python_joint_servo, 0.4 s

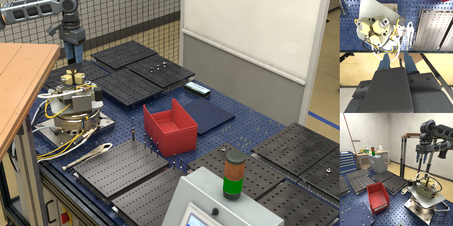R joints -22 105 75 101 72 101 131, 762 -228 395, -1 0 -100, -55 -84 1, 41. Torso joints 407. Camera -909 -669 1225, 84 4 -54, 5 -100 1
arm.servo_j([-0.389, 1.832, 1.317, 1.757, 1.253, 1.763, 2.288])
arm.gripper.move(0.041)
torso.move(0.407)

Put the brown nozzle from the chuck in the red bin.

arm.servo_j([-0.398, 1.777, 1.367, 1.553, 1.362, 1.768, 2.605])
